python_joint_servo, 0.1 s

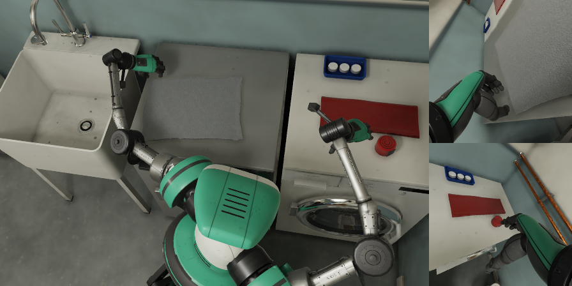R joints 130 20 -83 88 -101 93 -112, 562 16 224, 0 0 -100, 100 0 0, 96, tips 15 -12 123, 21 106 124, 4 106 125, -13 107 122, -28 104 102. L joints -44 63 96 61 100 -93 -89, 236 767 64, 19 25 -95, -87 49 -4, 38, tips 15 -20 124, 21 -73 126, 4 -73 125, -12 -74 122, -27 -76 109. Torso joints 142. Camera -34 -316 1366, 20 44 -87, 82 -56 -10
right.servo_j([2.272, 0.341, -1.444, 1.539, -1.771, 1.619, -1.960])
right.gripper.move(0.096)
right.move_thumb(0.015, -0.012, 0.123)
right.move_index(0.021, 0.106, 0.124)
right.move_middle(0.004, 0.106, 0.125)
right.move_ring(-0.013, 0.107, 0.122)
right.move_little(-0.028, 0.104, 0.102)
left.servo_j([-0.770, 1.100, 1.672, 1.071, 1.746, -1.621, -1.550])
left.gripper.move(0.038)
left.move_thumb(0.015, -0.020, 0.124)
left.move_index(0.021, -0.073, 0.126)
left.move_middle(0.004, -0.073, 0.125)
left.move_ring(-0.012, -0.074, 0.122)
left.move_little(-0.027, -0.076, 0.109)
torso.move(0.142)

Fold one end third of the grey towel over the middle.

left.servo_j([-0.738, 1.066, 1.601, 1.090, 1.755, -1.581, -1.573])
left.move_middle(0.004, -0.073, 0.124)
